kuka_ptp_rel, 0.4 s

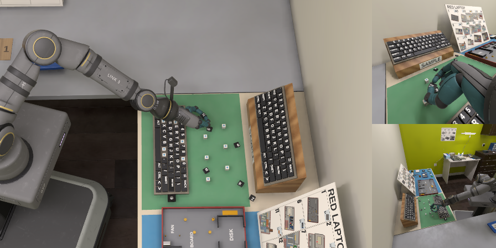R joints -79 66 -55 100 -4 -11 126, 568 300 55, 46 60 -66, 79 -61 0, 6, tips 15 26 90, 15 50 92, 6 37 57. Torso joints 530. Base. Camera 634 -398 1443, -7 43 -90, 97 25 4

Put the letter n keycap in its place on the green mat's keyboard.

PTP_REL {A1 -8.23, A2 1.19, A3 -4.45, A4 5.46, A5 6.42, A6 14.59, A7 3.61}
GRIP(0.0)
SET_thumb({thumb_x 1.0, thumb_y 1.0, thumb_z 0.0})
SET_index({index_x 1.0, index_y -1.1, index_z -1.0})
SET_middle({middle_x 0.0, middle_y 0.0, middle_z -1.1})
